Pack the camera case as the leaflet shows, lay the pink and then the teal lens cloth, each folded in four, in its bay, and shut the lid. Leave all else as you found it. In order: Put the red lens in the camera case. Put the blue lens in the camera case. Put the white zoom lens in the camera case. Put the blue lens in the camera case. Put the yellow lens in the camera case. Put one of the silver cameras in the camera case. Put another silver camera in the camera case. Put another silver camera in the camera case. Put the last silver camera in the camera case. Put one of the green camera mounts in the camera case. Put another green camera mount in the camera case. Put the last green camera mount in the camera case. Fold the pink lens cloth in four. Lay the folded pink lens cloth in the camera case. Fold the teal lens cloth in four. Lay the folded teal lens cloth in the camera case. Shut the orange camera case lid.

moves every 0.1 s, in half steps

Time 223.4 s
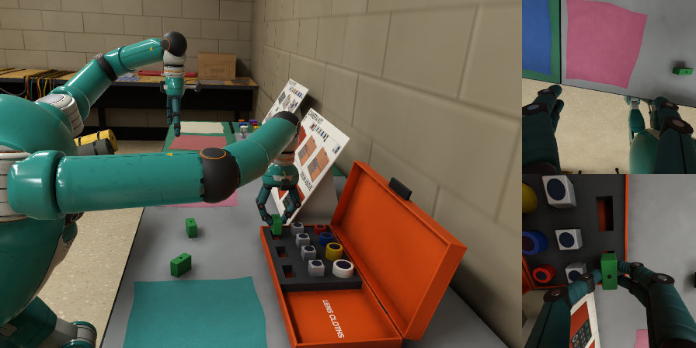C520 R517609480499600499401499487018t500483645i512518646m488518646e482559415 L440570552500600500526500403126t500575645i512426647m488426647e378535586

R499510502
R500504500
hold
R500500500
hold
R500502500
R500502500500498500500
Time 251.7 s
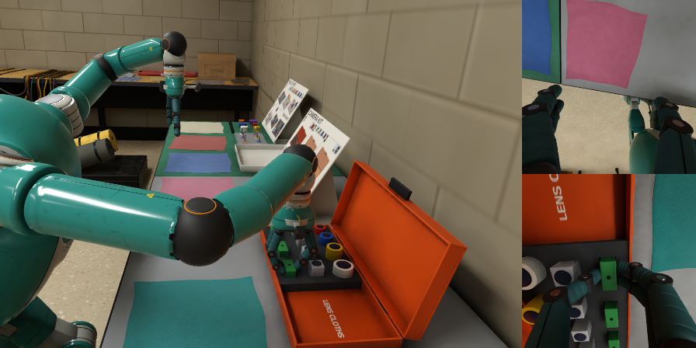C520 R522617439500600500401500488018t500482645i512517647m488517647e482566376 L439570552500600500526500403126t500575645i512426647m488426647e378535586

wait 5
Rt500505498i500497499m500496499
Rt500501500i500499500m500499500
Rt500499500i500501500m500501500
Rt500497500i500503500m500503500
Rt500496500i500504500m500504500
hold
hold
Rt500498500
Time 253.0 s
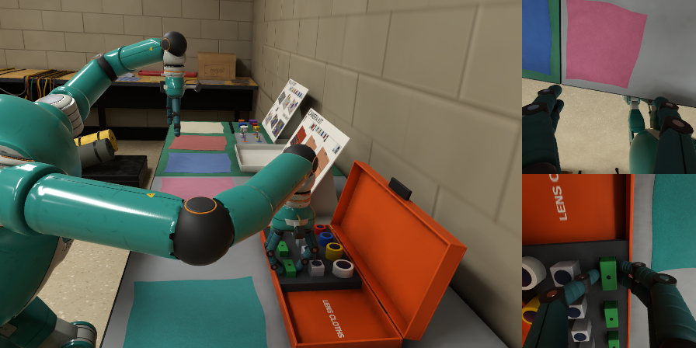C520 R522617439500600500401500488027t500477646i512521647m488521647e482566376 L440570552500600500526500403126t500575645i512426647m488426647e378535586

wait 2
Rm500501500
Rt500501500
hold
R500498500 Lt500493500i500507500m500507500
R500492500 Lt500488500i500512500m500512500
R500484500i500501500m500501500 Lt500488500i500512500m500512500
R500474500 Lt500491500i500511500m500511500
R500466500 Lt500493500i500511500m500511500
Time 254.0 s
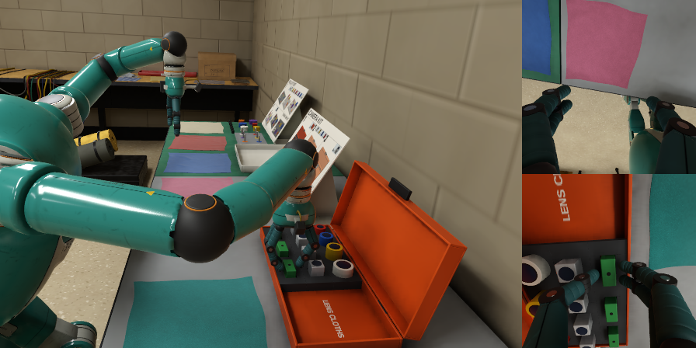C520 R522613439500600500401500488027t500477645i512522647m488522647e482564377 L440570552500600500526500403106t500562646i512439647m488439647e378535586

R500464500 Lt500495500i500511500m500511500
R500466500 Lt500495500i500511500m500511500
R500466500 Lt500494500i500511500m500511500
R500468500 Lt500492500i500511500m500511500
R500476500 Lt500491500i500511500m500511500
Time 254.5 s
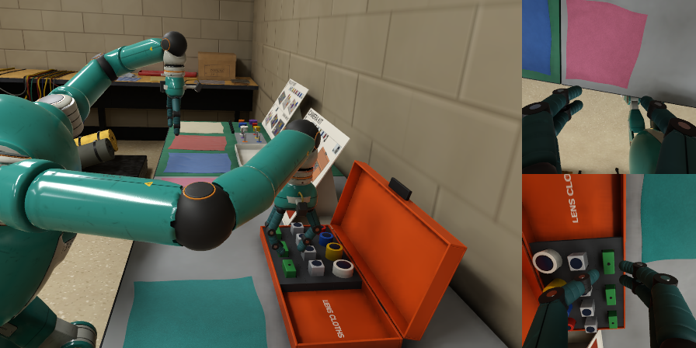C520 R522604439500600500401500488028t500477645i512522647m488522647e482560377 L440570552500600500526500403080t500553646i512456647m488456647e378535586

R500486500 Lt500491500i500512500m500512500
Lt500491500i500512500m500512500
Lt500491500i500512500m500512500
R500500500 Lt500491500i500506500m500506500
Lt500489500i500505500m500505500
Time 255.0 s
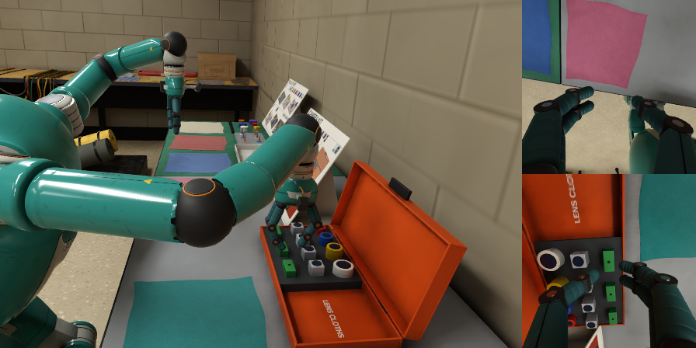C520 R522602439500600500401500488028t500477645i512522647m488522647e482559378 L440570552500600500526500403051t500540646i512472647m488472647e378535586

Lt500488500
Lt500497499i500504499m500504499
Lt500491498i500508498m500508498
Lt500496500i500500499m500500499 B499503499
Li500498500m500498500 B498507498
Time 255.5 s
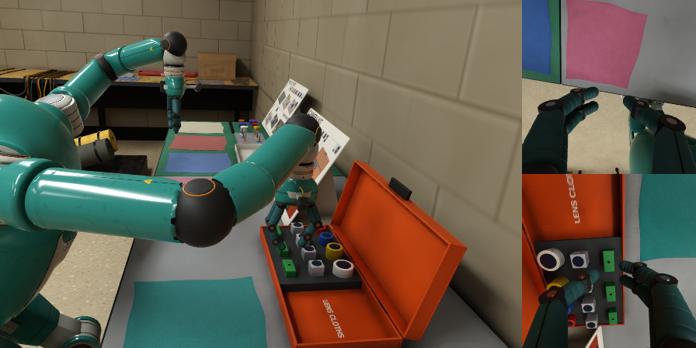C520 R522602439500600500401500488028t500477645i512522647m488522647e482559378 L440570552499600500526500403032t500527645i512478646m488478646e377535586

Li500496501m500496501 B497511497
B496515497
B495518496
B494521495
B493524494
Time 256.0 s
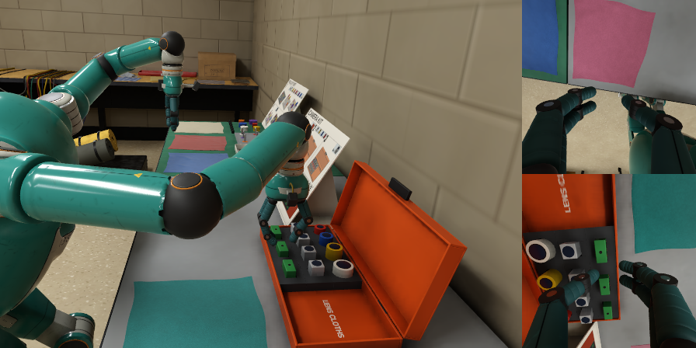C520 R517602445500600500401500489028t500477645i512522647m488522647e476559384 L436570559499600500525500403036t500527646i512474647m488474647e375535593

B493527493
B492529493
B491531492
B491533492
B491535492
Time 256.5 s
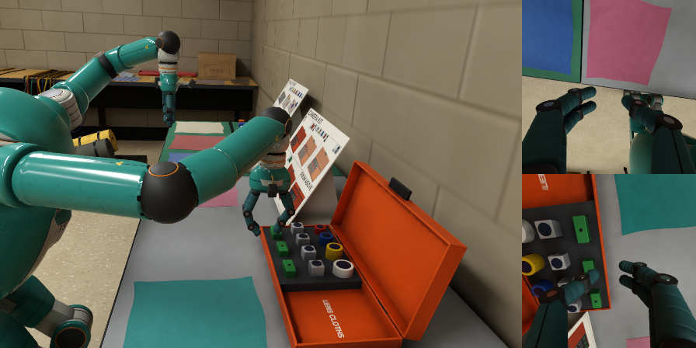C520 R509602454500600500400500492028t500477645i512522647m488522647e466559396 L432570570499600500522500402036t500527646i512474647m488474647e371535608

B490537491
B490537490
B490538491
B489538491
B489538491
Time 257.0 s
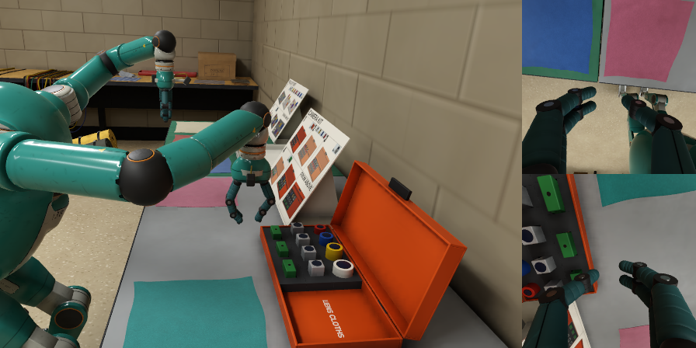C520 R498602469500600500400500496028t500477645i512522647m488522647e453559411 L425570588499600500518500402036t500527646i512474647m488474647e366535626

B490537491
B491536491
B491534491
B491533492
B491531493
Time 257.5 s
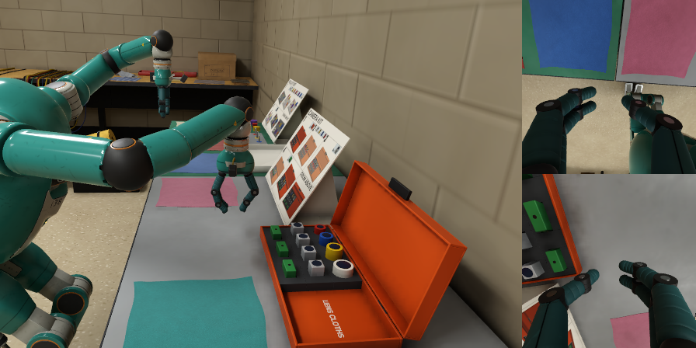C520 R488602482500600500400500499028t500477645i512522647m488522647e442559426 L419570603499600500515500401036t500527646i512474647m488474647e362535644

B492529493
B493526493
B494523494
B494520495
B495517496
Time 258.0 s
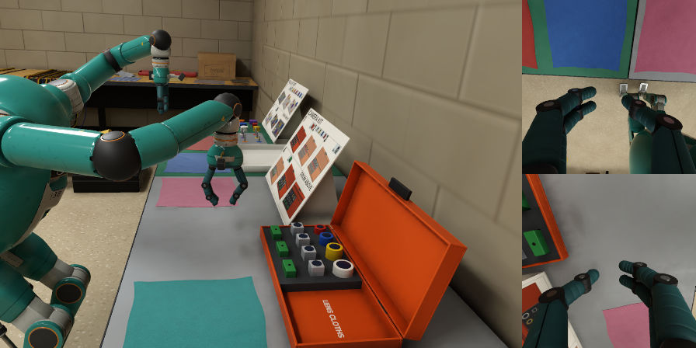C520 R482602492500600500400500502028t500477645i512522647m488522647e434559436 L416571615500600500513500401036t500527646i512474647m488474647e359535657

B496513497
B497509498
B499506498
hold
hold
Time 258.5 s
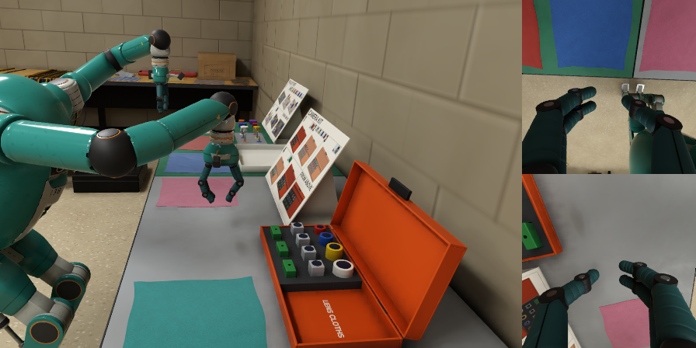C520 R480602495500600500400500503028t500477645i512522647m488522647e431559440 L415570618500600500512500401036t500527646i512474647m488474647e358535661

hold
hold
hold
hold
hold
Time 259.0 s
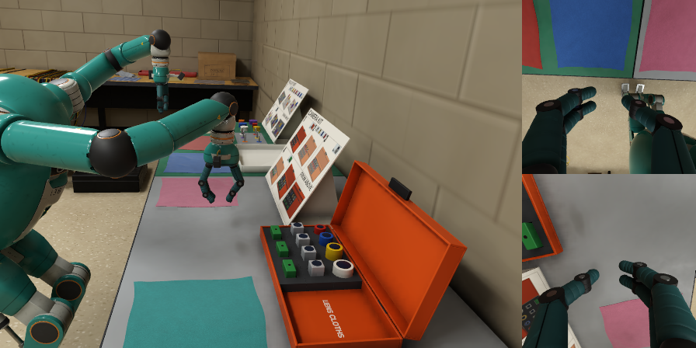C520 R480602495500600500400500503028t500477645i512522647m488522647e432559440 L415570618500600500512500401036t500527646i512474647m488474647e358535661

R499500502t500496500i500504500m500503500 L501502498500498500500
R499500504m500504500 L503502497500496500500
R497500507t500496500 L506504496500494500500
R496500509 L507506494500492500500
R493502512500498500500 L507510492500490500500
